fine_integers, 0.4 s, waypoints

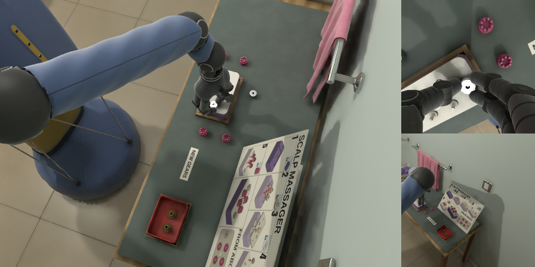R 680 204 87, 1 0 -100, -41 -91 -1, 11, tips 0 -21 176, 15 11 177, -15 13 178. Camera 942 -239 1114, -23 30 -93, 87 48 -5
67971,20370,8680,-30677,6518,-68,1066,0,-2109,17605,1517,1149,17727,-1517,1265,17800

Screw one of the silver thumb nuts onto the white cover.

67948,20444,8643,-25294,18666,11,0,0,-1394,17352,1517,633,17506,-1517,541,17547
